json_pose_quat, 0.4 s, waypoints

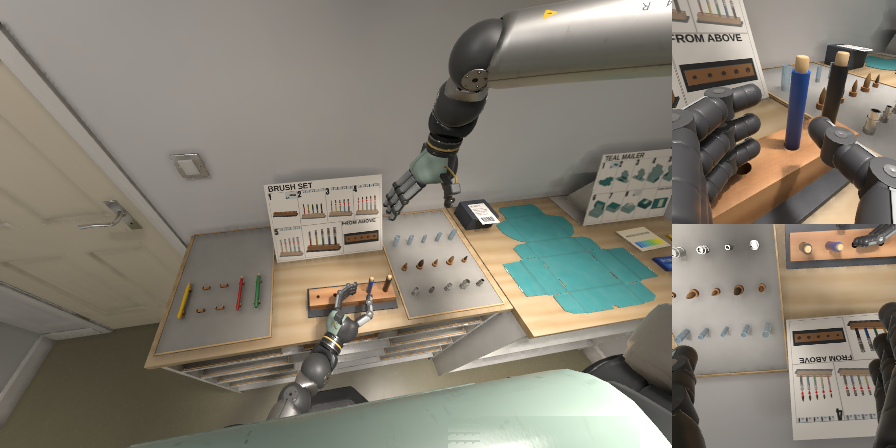R 494 -268 377, 0 0 -100, 0 100 0, 126, tips 0 -75 145, 23 74 147, 0 74 147, -23 74 147. L 415 -128 93, 76 -64 0, -64 -76 0, 35, tips 0 27 145, 23 -25 147, 0 -25 147, -23 -25 147. Base. Head -8 48. Camera 131 -13 750, 66 -9 -75, -14 -99 0
{"right": {"position": [0.494, -0.268, 0.377], "rotation": [0.001, 0.000, -1.000, -0.001], "gripper": 0.126, "thumb": [0.000, -0.075, 0.145], "index": [0.023, 0.074, 0.147], "middle": [0.000, 0.074, 0.147], "ring": [-0.023, 0.074, 0.147]}, "left": {"position": [0.415, -0.128, 0.093], "rotation": [0.242, 0.664, -0.243, 0.665], "gripper": 0.035, "thumb": [0.000, 0.027, 0.145], "index": [0.023, -0.025, 0.147], "middle": [0.000, -0.025, 0.147], "ring": [-0.023, -0.025, 0.147]}, "base": [0.000, 0.000, 0.000], "head": [-0.140, 0.839]}

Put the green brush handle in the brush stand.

{"right": {"rotation": [0.000, 0.000, -1.000, 0.000]}, "left": {"position": [0.458, 0.017, 0.122], "rotation": [0.137, 0.740, -0.161, 0.638]}}
